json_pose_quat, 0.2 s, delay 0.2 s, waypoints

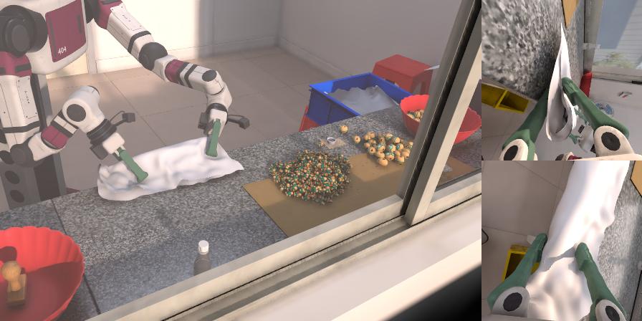R 428 -275 756, 58 9 -81, 65 -65 40, 50. L 589 -157 776, 17 -92 -36, 29 -30 91, 2. Camera 845 -1125 1433, -15 82 -56, 97 23 8
{"right": {"position": [0.428, -0.275, 0.756], "rotation": [0.091, 0.859, 0.409, 0.295], "gripper": 0.050}, "left": {"position": [0.589, -0.157, 0.776], "rotation": [0.567, 0.806, 0.172, -0.016], "gripper": 0.002}}

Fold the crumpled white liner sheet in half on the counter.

{"right": {"position": [0.425, -0.272, 0.755], "rotation": [0.097, 0.857, 0.410, 0.295], "gripper": 0.045}, "left": {"position": [0.590, -0.157, 0.777], "gripper": 0.004}}
